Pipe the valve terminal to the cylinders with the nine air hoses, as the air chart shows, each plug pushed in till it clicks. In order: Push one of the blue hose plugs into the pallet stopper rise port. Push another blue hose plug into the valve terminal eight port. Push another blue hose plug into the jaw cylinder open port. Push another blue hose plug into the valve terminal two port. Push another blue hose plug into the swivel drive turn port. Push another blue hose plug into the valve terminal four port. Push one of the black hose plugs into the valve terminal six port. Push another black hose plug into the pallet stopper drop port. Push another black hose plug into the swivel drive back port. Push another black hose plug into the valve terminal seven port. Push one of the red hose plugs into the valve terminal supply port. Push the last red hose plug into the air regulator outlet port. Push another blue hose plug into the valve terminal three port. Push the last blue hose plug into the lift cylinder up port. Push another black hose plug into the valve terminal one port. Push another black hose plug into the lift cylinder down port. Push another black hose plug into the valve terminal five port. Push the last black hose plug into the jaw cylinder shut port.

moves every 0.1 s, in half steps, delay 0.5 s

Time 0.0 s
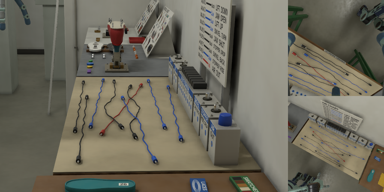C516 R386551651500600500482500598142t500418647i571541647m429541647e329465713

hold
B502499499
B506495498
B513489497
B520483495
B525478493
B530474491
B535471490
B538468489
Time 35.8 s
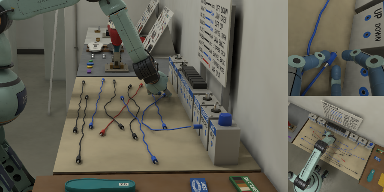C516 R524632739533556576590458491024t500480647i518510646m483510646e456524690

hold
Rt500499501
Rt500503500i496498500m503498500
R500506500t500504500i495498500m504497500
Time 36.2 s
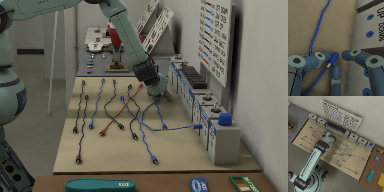C516 R523633740533556576590458491023t500481646i518510646m483510646e456525690

Rt500504500i494497500
Rt500503500m503497500
Rt500498501i496498500m498500500
Rt500503498i495497497m505496497
Rt500511494i486492490m515490490
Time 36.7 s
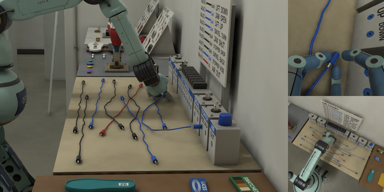C516 R523634739533556576590458491020t500483646i516509646m484510646e456526690

R500502500t500519489i478487483m525484483
Rt500517491i483490488m521485486
Rt500514493i490494494m513487490
R500502500i491495494m511487490
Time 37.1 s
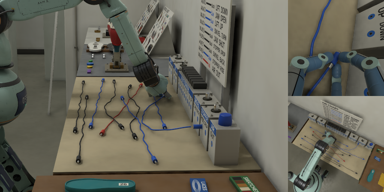C516 R523634739533556576590458491013t500486646i511507646m486509647e456526690

R501496498t500508496i495498498m506490494
R498486496t500495502i510506506m495496503
R494478491t500502499i501501502m501493499
R490472486t500511494i490496494m512489491
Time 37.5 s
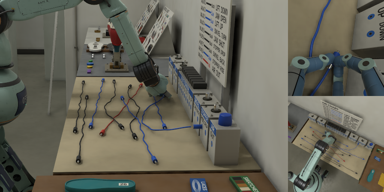C516 R523634739533556576590458491000t500490644i502501640m496509643e456525690

R489472484t500519489i478489484m522486482
R504508505t500498501i501502501m499500501
Rt500504498i492496496m509495496
Rt500512493i483491488m518490488
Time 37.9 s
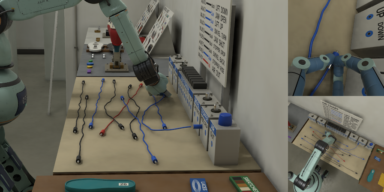C516 R523632739533556576590458491002t500488645i505502642m493507645e455523690

Rt500517490i478489483m522488482
hold
Rt500515491i480490485m520489484
R502500501500498500500t500507496i489495492m511494492
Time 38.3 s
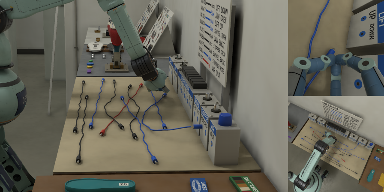C516 R522629737533556576590458491000t500492643i505502643m494503643e455521689

R502502501500496500500t500495501i503503500m497503500
R503502502500492500500t500488503i511508503m488507503
R506500506500490500500i511508504m489507503
R506502506500488500500i509506503
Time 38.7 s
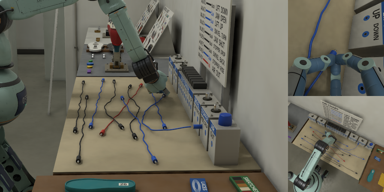C516 R523630738533556576590458491000t500492644i505502643m495502643e455522690

R506502506500488500500
R505502503500492500500
R502502501500496500500
R500500500
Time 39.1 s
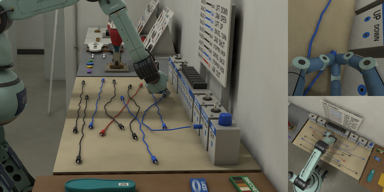C516 R523631738530556577591458495010t500485645i511506644m489506645e456524689

hold
hold
hold
R500502500502502501500
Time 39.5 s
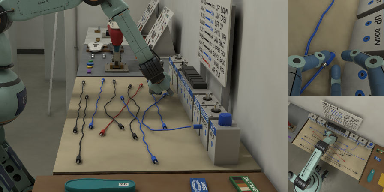C516 R524631740524556579591458502023t500480647i517510646m483509646e456527689

R500504500502504501500
R499506502500504500500
R501508503500504500500
R501508503
R501506503
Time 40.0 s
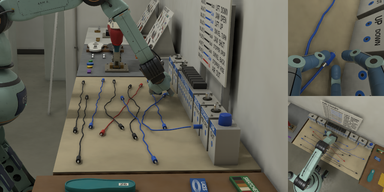C516 R524631740524556579591458502023t500480647i517510646m483509646e456527689

R499506502
hold
R498504499
hold
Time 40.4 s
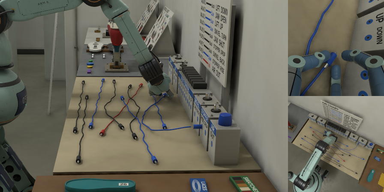C516 R524633740526556579591459499023t500480647i517510646m483509646e457528690

hold
Rt500502500i498499500m502499500
R502504501t500502499i497498499m503498499
Rt500506498i492496497m508496497
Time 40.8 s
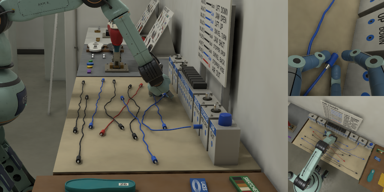C516 R524633740526556579591459499023t500481646i517510646m483509646e457528690

Rt500509496i488493494m511493494
R500500500m510494495
Rt500504498i496498498m505495497
Rt500501500i504502502m500496499
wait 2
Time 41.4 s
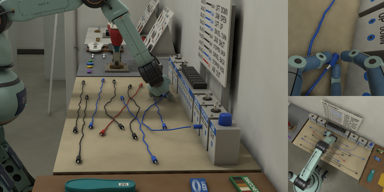C516 R524634740526556579591459499014t500484645i513507645m487508645e457529690

Rt500503499i501501501m501496499
hold
hold
hold
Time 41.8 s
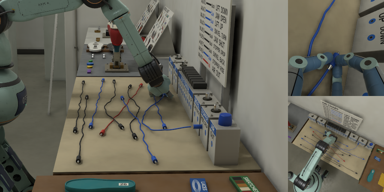C516 R524634740526556579591459499008t500485645i506504642m489509645e457529690

hold
hold
hold
R500496500
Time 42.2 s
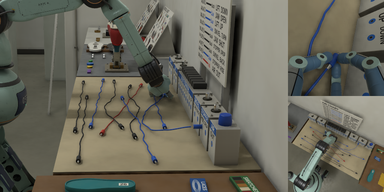C516 R524634740526556579591459499012t500485646i510506644m487508645e457528690

R500492500
R498488499
R496484495
R491478487
R489476484
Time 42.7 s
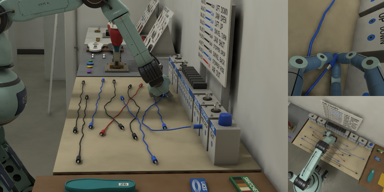C516 R524634740526556579591459499012t500485646i510506644m487508645e457528690

R493486489
R498496496
hold
R500500500
